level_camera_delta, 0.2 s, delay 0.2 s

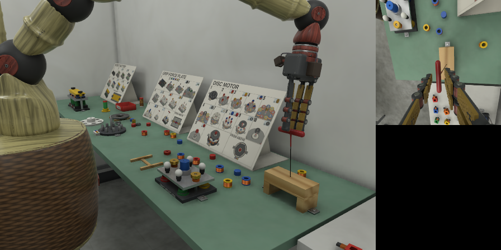R 276 224 773, -14 98 -14, 83 20 52, 30. Base. Camera 449, 0 28 96, 100 1 0

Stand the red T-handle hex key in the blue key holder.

R499511499500501500500 B500500500
